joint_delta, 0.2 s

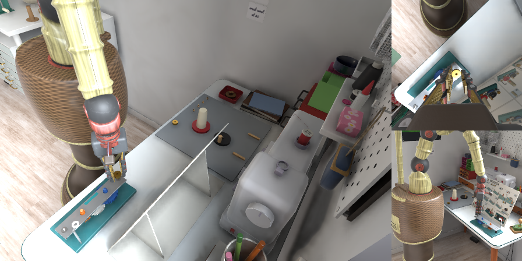R joints 32 16 46 100 0 18 -167, 414 -235 843, 0 0 -100, 70 72 0, 22. Torso joints 287. Base. Camera 821 -559 1542, -29 64 -71, 87 49 8

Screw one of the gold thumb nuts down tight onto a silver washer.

R499505502497500496503495
